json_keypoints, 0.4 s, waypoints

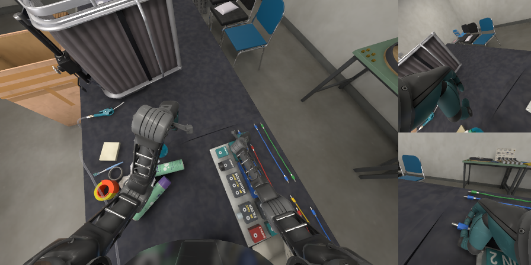R 552 -293 -4, 47 15 -87, 30 -95 0, 2, tips 18 33 105, 19 57 107, 6 43 73, -10 40 65. L 450 91 419, 0 0 -100, -100 0 0, 11, tips 18 -28 106, 18 -65 107, 6 -43 75, -10 -41 66. Base. Head 0 69. Camera 216 0 895, 36 0 -93, 0 -100 0
{"right": {"points": [495.4, -310.9, 100.1, 548.8, -281.9, -4.0, 555.6, -303.1, -4.0], "thumb": [17.8, 32.9, 105.5], "index": [18.8, 57.0, 106.9], "middle": [6.3, 43.3, 73.0], "ring": [-9.7, 40.2, 65.2]}, "left": {"points": [450.5, 90.9, 539.0, 435.0, 91.0, 419.0, 465.8, 91.0, 419.0], "thumb": [17.5, -28.4, 106.3], "index": [17.6, -65.3, 107.4], "middle": [6.2, -43.1, 74.6], "ring": [-10.1, -40.8, 65.8]}, "base": [0.0, 0.0, 0.000], "head": [0.000, 1.200]}

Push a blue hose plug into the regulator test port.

{"right": {"points": [495.4, -310.7, 119.6, 549.3, -282.7, 15.6, 555.4, -301.8, 15.6], "thumb": [18.4, 41.7, 101.6], "index": [20.1, 48.7, 103.0], "middle": [6.3, 43.3, 68.9], "ring": [-9.7, 40.2, 61.1]}, "left": {"points": [450.5, 90.8, 539.1, 434.7, 90.8, 419.1, 466.1, 90.8, 419.1], "thumb": [17.2, -27.8, 106.4], "index": [17.6, -65.4, 107.3], "middle": [6.2, -43.2, 74.7], "ring": [-10.1, -40.8, 65.9]}, "base": [0.0, 0.1, 0.000]}
